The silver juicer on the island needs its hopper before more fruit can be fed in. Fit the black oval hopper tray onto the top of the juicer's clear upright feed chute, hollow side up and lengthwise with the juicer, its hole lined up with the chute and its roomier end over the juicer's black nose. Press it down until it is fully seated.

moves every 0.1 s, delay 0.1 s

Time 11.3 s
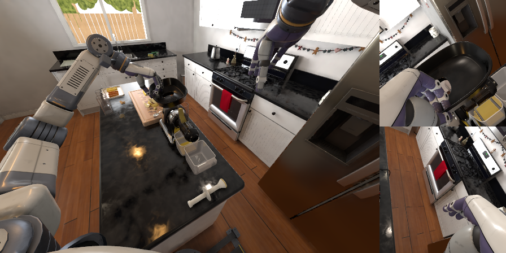C542 R547535335500600500523500597096t515488623i521606624m504606625r487607622l472604602e609514272 L465566372521598496407519467000t513464625i522452618m505451614r488419622l472417609e393567310

L529503505500499498500
L521503503
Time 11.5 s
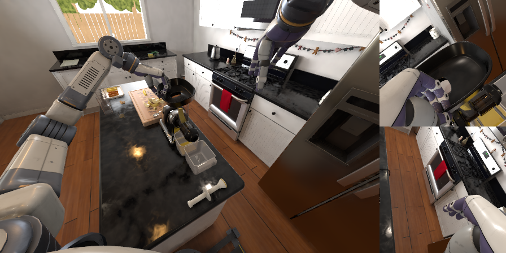C542 R547535335500600500523500597096t515488623i521606624m504606625r487607622l472604602e609514271 L472567373522597496408520466000t513464625i522452618m505451614r488419622l472417609e397568313

L511502501
hold
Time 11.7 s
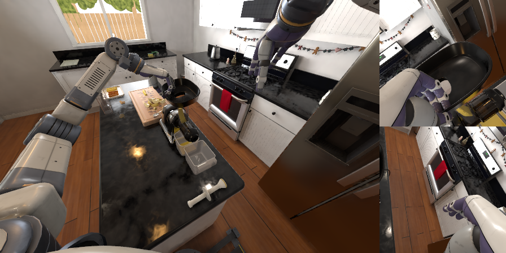C542 R547535335500600500523500597096t515488623i521606624m504606625r487607622l472604602e609514271 L476568374523597496408521466000t513464625i522452618m505451614r488419622l472417609e400569315

hold
hold
hold
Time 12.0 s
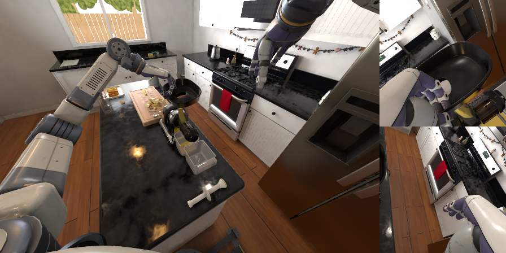C542 R547534335500600500523500597096t515488623i521606624m504606625r487607622l472604602e609514271 L477568374523597496408521466000t513464625i522452618m505451614r488419622l472417609e401569315

L498506500500499499500
L497513500499498499500
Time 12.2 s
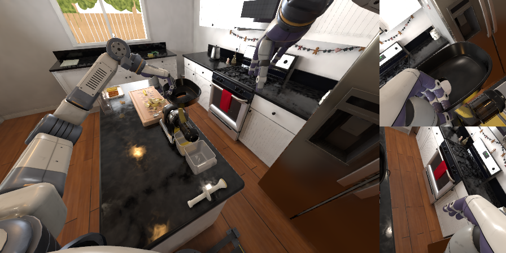C542 R547534335500600500523500597096t515488623i521606624m504606625r487607622l472604602e609514271 L477568374523597496408521466000t513464625i522452618m505451614r488419622l472417609e401569315

L498518499
L500516499e494504495
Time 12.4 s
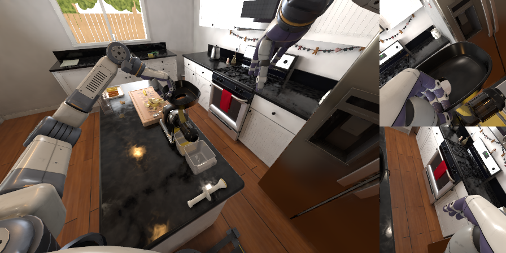C542 R547534335500600500523500597096t515488623i521606624m504606625r487607622l472604602e609514271 L476571374524597496409521464000t513464625i522452618m505451614r488419622l472417609e399570314

L500513499
L499509500
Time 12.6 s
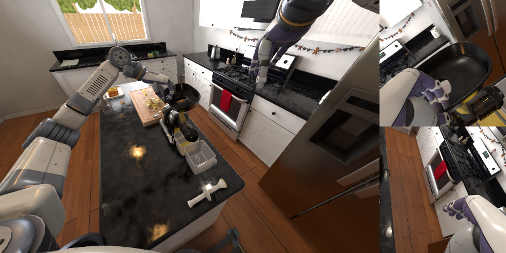C542 R547534335500600500523500597096t515488623i521606624m504606625r487607622l472604602e609514271 L476574374524597496409521464000t513464625i522452618m505451614r488419622l472417609e399571313

L500506501
L502503503
